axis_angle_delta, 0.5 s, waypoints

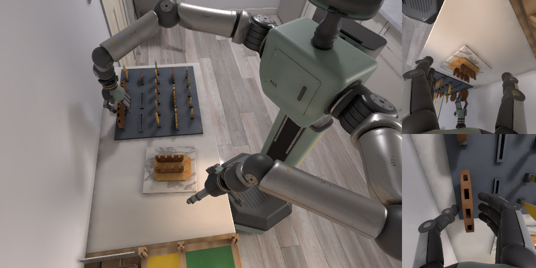R 615 -464 99, -3 2 -100, -90 43 4, 36, tips 0 -28 145, 23 26 147, 0 26 147, -23 26 147. L 503 84 184, 10 -41 -91, 97 24 0, 126, tips 0 76 145, 23 -74 147, 0 -74 147, -23 -74 147. Base. Camera 725 344 954, -34 -48 -81, -84 53 4

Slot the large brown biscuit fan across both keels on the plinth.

right position: -0.1 0.0 -0.3; rotation: -0.34 -0.91 -0.22 0.1; gripper: 2.6; thumb: 0.0 0.6 0.0; index: 0.0 -0.6 0.0; middle: 0.0 -0.5 0.0; ring: 0.0 -0.5 0.0
left position: 0.0 0.0 0.0
base: 0.0 0.0 0.0
